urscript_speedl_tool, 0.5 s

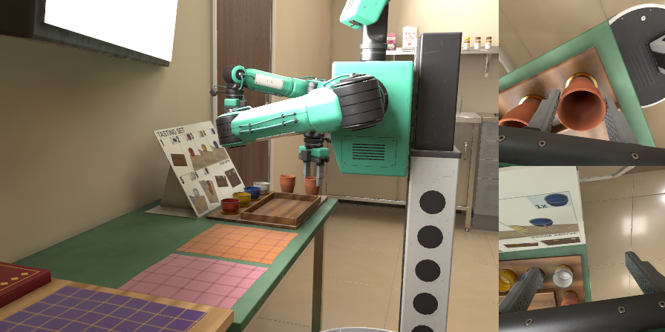R -54 190 1852, 0 100 0, 28 0 96, 110. L 226 349 1679, 1 100 0, 54 0 -84, 56. Base. Camera 423, 0 17 98, 100 -1 0

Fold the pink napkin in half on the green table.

speedl(in_tool([0.000, 0.000, 0.000, 0.00, 0.00, 0.00]), a=5) # right
rq_move(0) # right
speedl(in_tool([-0.001, 0.000, -0.026, 0.00, 0.00, 0.00]), a=5) # left
rq_move(75) # left
set_base([0.000, 0.000, 0.000])
